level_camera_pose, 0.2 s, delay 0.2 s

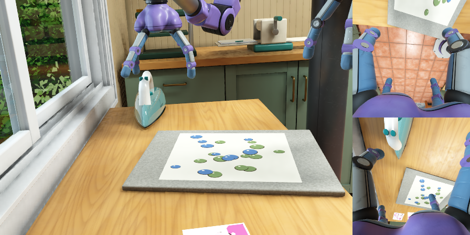R -51 159 1003, 0 100 0, 80 0 -60, 180, tips 0 -100 179, 146 0 157, 0 99 179, -146 0 157. L 364 101 701, 0 100 0, -76 0 65, 195, tips 0 110 179, 110 0 179, 0 -110 179, -110 0 179. Camera 339, -2 29 96, 100 6 0
R487540501500600500580500440180t500500500i500500500m500500500r500500500 L591525425500600500424500565195t500500500i500500500m500500500r500500500

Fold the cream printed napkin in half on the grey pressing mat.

R494549489500600500592500462156t500509500m500484500 L605524418500600500424500565195
